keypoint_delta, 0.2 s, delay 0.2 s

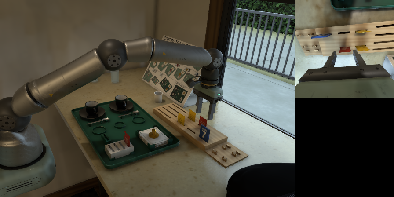R 242 476 878, 0 100 0, -54 0 84, 54. Base. Camera 566, 1 43 90, 100 -3 0

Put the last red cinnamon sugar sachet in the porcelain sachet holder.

R499514502501500500500500499 B500500500
